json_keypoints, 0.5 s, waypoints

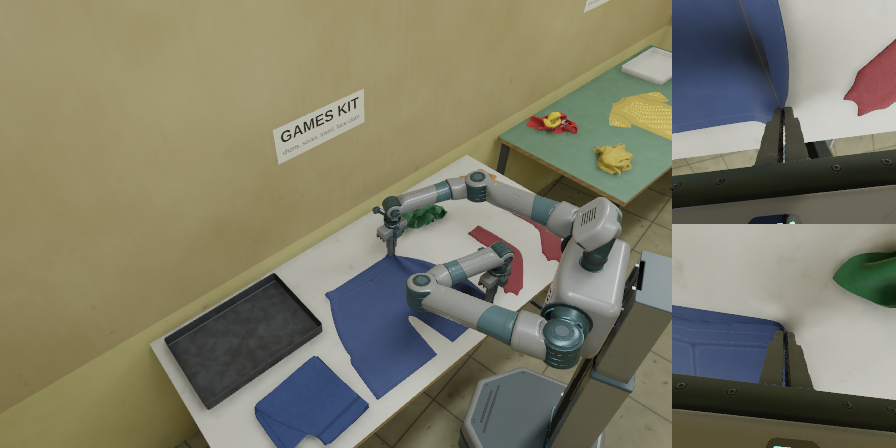R 758 -184 38, 0 0 -100, -41 -91 0, 5. L 315 -104 55, 0 0 -100, -40 -91 0, 4. Base. Camera 199 1161 1625, 38 -61 -70, -88 -47 -6
{"right": {"points": [758.2, -184.1, 157.8, 763.1, -172.3, 37.9, 753.1, -194.8, 37.8]}, "left": {"points": [315.0, -103.8, 174.8, 310.2, -115.2, 54.8, 320.0, -93.1, 54.7]}, "base": [0.0, 0.0, 0.000]}

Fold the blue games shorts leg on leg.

{"right": {"points": [766.2, -168.0, 187.8, 770.7, -158.5, 67.9, 762.5, -176.8, 67.8]}, "left": {"points": [332.2, -71.6, 224.8, 327.0, -84.0, 104.9, 337.2, -60.8, 104.7]}, "base": [-0.3, -0.3, 0.000]}
